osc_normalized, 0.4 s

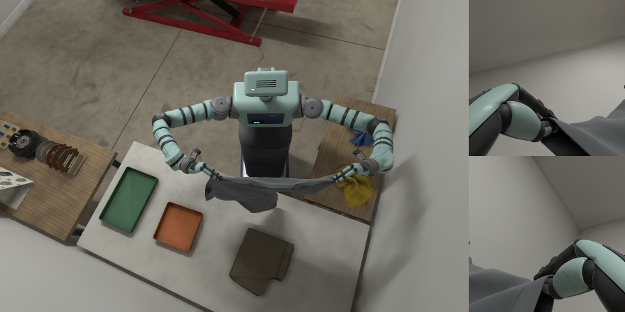R 501 -175 644, 44 84 -30, 14 27 95, 0, tips 13 34 105, 18 41 105, 3 38 105. L 498 249 643, 45 -84 -29, -13 26 -96, 0, tips 13 -37 104, 18 -42 105, 3 -36 104. Base. Camera 771 -7 1580, -35 -11 -93, -5 99 -10

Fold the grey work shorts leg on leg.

[0.001, -0.012, -0.002, 0.000, 0.000, 0.000, 1.00, 0.000, 0.000, 0.000, 0.000, 0.000, 0.000, 0.000, 0.000, 0.000, 0.002, -0.012, 0.002, 0.000, 0.000, 0.000, 1.00, 0.000, 0.000, 0.000, 0.000, 0.000, 0.000, 0.000, 0.000, 0.000, -0.074, 0.150, -0.187]
